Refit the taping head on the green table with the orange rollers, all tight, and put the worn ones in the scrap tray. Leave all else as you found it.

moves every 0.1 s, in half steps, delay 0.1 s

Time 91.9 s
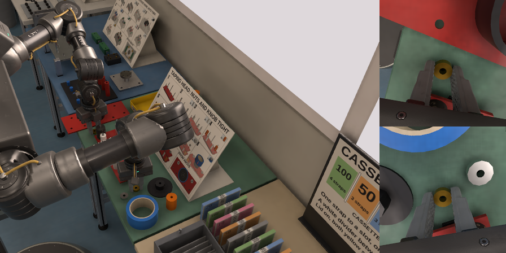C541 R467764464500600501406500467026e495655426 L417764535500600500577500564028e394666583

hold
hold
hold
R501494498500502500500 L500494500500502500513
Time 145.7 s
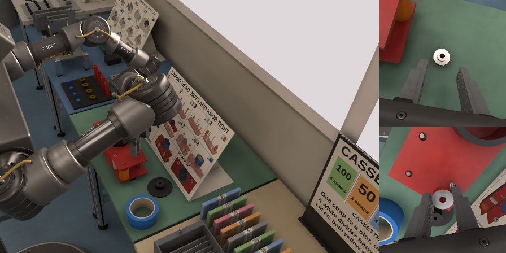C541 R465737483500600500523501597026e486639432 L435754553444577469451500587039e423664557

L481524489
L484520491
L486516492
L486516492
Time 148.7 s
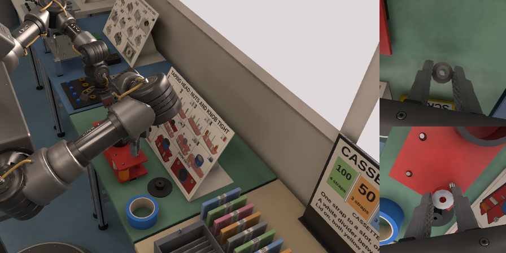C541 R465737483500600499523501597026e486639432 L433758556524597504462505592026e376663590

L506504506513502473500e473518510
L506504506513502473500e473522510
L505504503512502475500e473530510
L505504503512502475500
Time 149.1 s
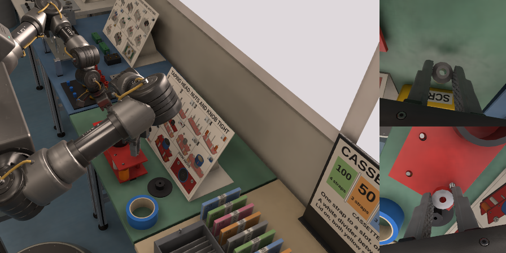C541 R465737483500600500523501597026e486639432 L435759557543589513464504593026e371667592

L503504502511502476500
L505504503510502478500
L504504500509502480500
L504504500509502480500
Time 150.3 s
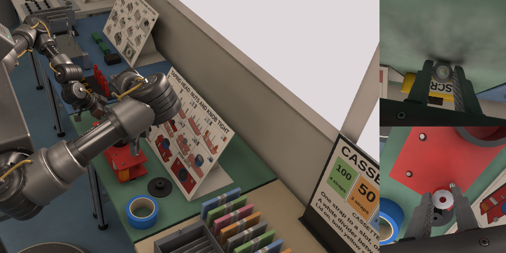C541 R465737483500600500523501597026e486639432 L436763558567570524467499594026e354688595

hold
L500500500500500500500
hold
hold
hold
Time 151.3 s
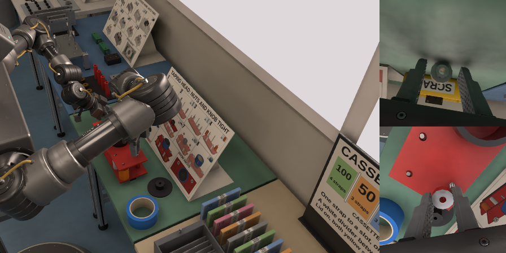C541 R465737483500600499523501597026e486639432 L436763558567570524467499594044e354689595

hold
L493494496499500502500
L476480489
L463466484501504503500
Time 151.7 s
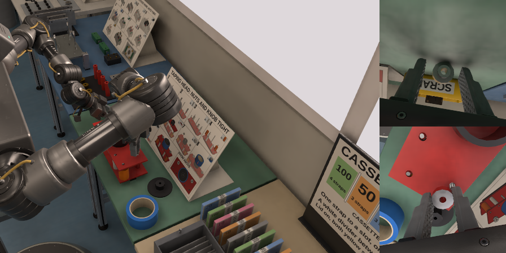C541 R465737483500600499523501597026e486639432 L434761557566571524467499594044e354687595

L459462483505510507500
L468464488516524516495
L485472494532546532500
L499482502546568545500
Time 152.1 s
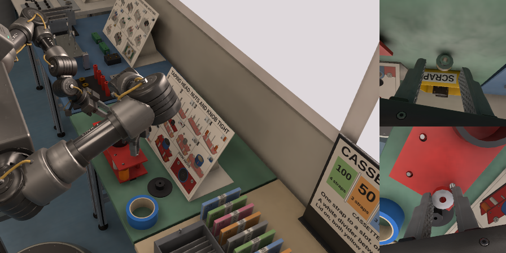C541 R465737483500600499523501597026e486639432 L428755555563575521483488598039e358676595

L509488508551582552500e576418484
L511494509550588554500e558434483
L512494507545594551500e555446481
L513496505538596550500
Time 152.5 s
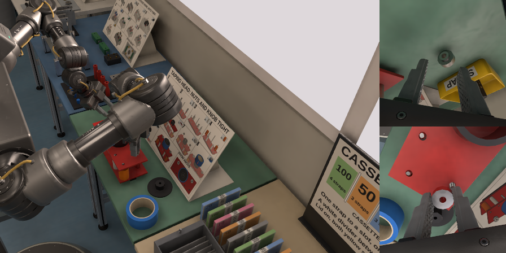C541 R465737483500600499523501597026e486639432 L430753556546587516545462581039e369663592

L514496503533598547500
L514496503527602545500
L511498504522606542500e541472480
L513498505517606539500
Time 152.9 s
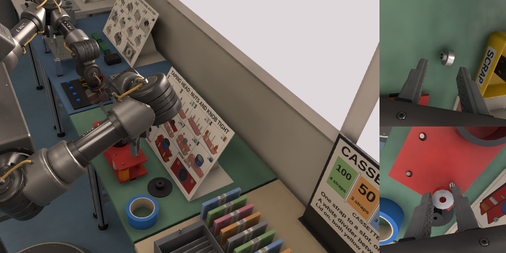C541 R465737483500600499523501597026e486639432 L433752557526596509593472525039e376658589

L513498505510608538500
L514498503504608537500
L514496503499608534500e554478471
L515496506494608531500
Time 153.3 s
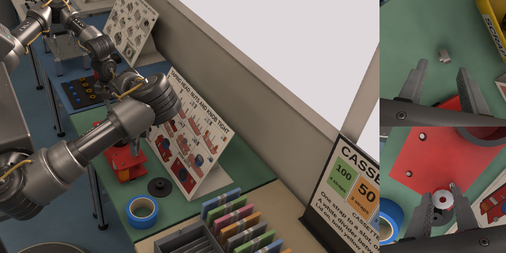C541 R465737483500600499523501597026e486639432 L436752558505600501590496456039e386654584

L515494506489608528500
L515496506485600526500e554504471
L513496505486582520500e547508474
L511498504488554514500
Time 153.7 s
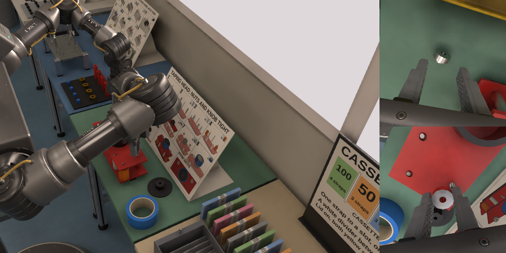C541 R465737483500600500523501597026e486639432 L439751559487599496545502411039e396653579

L505498503494528506500
hold
L498500499500502500500
hold
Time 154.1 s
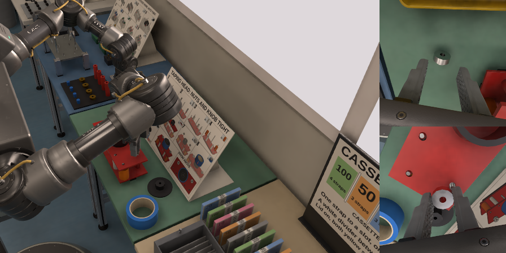C541 R465737483500600499523501597026e486639432 L439751559483598494533500406039e398653577

hold
L497514501
L496526500
L493532500
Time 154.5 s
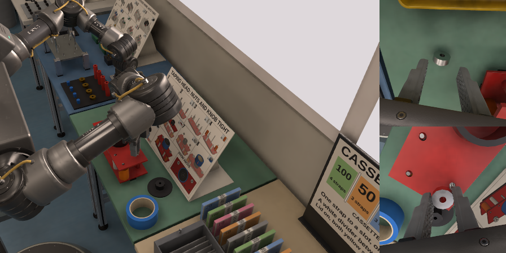C541 R465737483500600500523501597026e486639432 L439753559483598494533500406039e399655577

L496526500
L496524500
L497522498
L495522497
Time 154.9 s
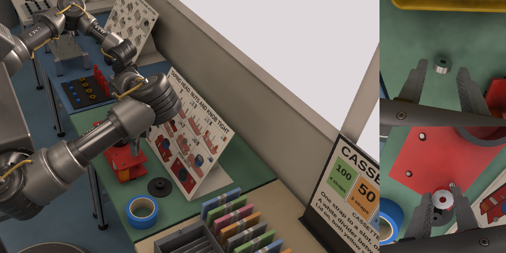C541 R465737483500600499523501597026e486639432 L438759559483598494533500406039e399658578

L495520497
L494522499
L496522500500500500461
hold
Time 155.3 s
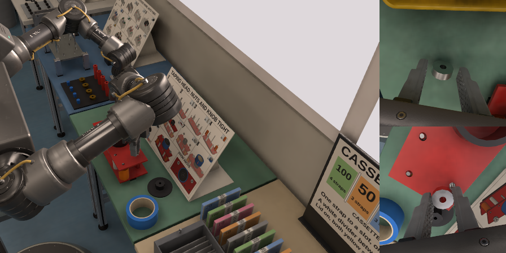C541 R465737483500600499523501597026e486639432 L437763559483598494533500406039e399661578

hold
L501500498
hold
hold
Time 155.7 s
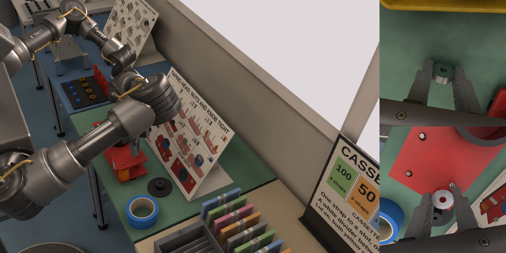C541 R465737483500600499523501597026e486639432 L437763559483598494533500406026e399661578

hold
L498480499501488503500
L497464498501472505500
L490456494504440514500
L482464487505410524500
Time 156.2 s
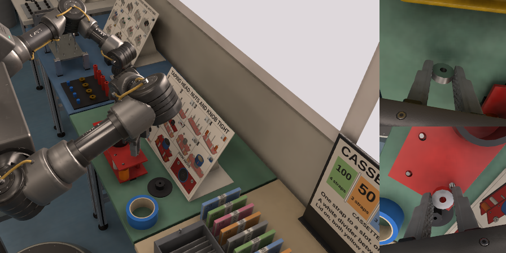C541 R465737483500600499523501597026e486639432 L436758558481598492549503413026e398659579

L473474482510390531500e503506499
L470484480511388536500e508496493
L468490479517388539500e507500495
L468494479519390543500e511502493
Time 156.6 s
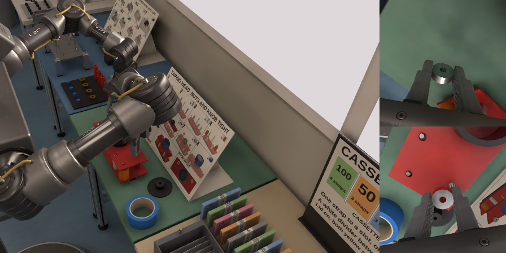C541 R465737483500600499523501597026e486639432 L430754554468592479594528478026e399659578

L468496479524392546500e509510496
L469498482527392550500e514506492
L469500482530396552500e514508492
L469502482533400556500e513508494
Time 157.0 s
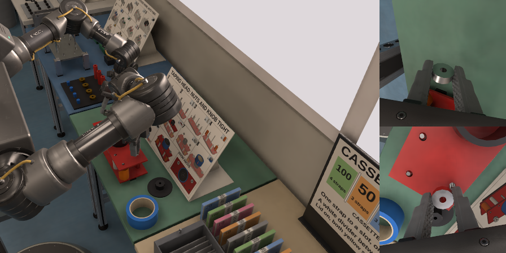C541 R465737483500600499523501597026e486639432 L425754551458586470576551540026e401661577

L470502480534404557500e514510492
L471502481536410558500e518514489
L474502485535418555500e515512490
L476504486536426553500e514516492
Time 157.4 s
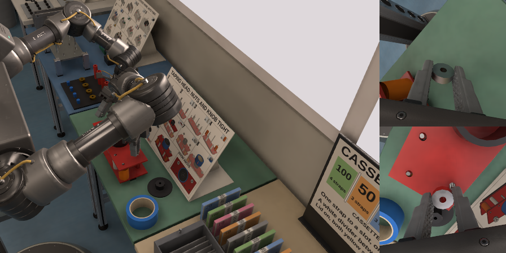C541 R465737483500600499523501597026e486639432 L419755548448575459509552585026e404663576

L479506488534436549500e514518492
L481508489530444547500e518518489
L483512490528450544500e517518491
L485512489527456541500e518516489
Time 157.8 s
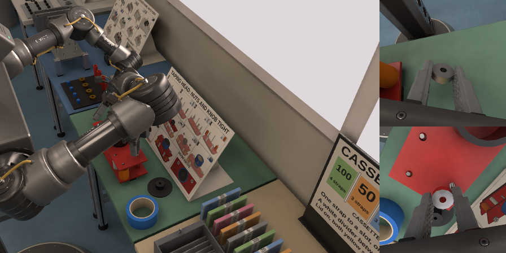C541 R465737483500600499523501597026e486639432 L415756546442568454468533589026e407666574

L489512491527460537500e514516492
L491514495524466535500
L495514497521470528500
L495516497517476526500e518522489
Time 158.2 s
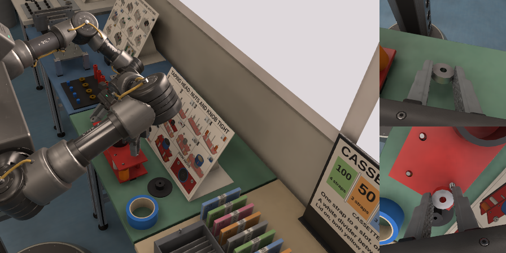C541 R465737483500600500523501597026e486639432 L414759545439561450440506580026e410671572

L498520499512486516500e516514488
L500522500e516512488
L500516500e506508497
hold
